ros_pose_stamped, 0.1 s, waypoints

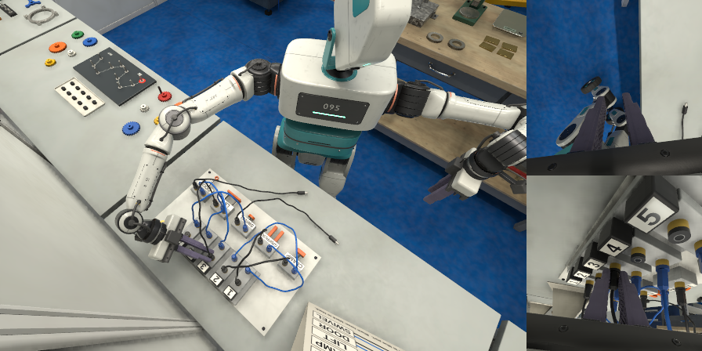R 586 -291 917, 4 74 -67, -100 6 0, 14. L 306 339 1057, -4 -8 -100, 91 -42 0, 27. Base. Camera 738 -84 1767, -48 -10 -87, -21 98 0
right_pose: {position: {x: 0.5862, y: -0.2911, z: 0.9172}, orientation: {x: -0.629, y: 0.664, z: 0.276, w: 0.294}}
right_gripper: {position: 0.0145}
left_pose: {position: {x: 0.3057, y: 0.3394, z: 1.0570}, orientation: {x: 0.842, y: 0.537, z: -0.036, w: 0.024}}
left_gripper: {position: 0.0275}
base: {forward: 0.0000, left: 0.0000, turn_left: 0.000}

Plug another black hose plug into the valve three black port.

right_pose: {position: {x: 0.5863, y: -0.2896, z: 0.9064}, orientation: {x: -0.632, y: 0.665, z: 0.270, w: 0.292}}
right_gripper: {position: 0.0000}
left_pose: {position: {x: 0.3067, y: 0.3397, z: 1.0568}, orientation: {x: 0.844, y: 0.535, z: -0.035, w: 0.021}}
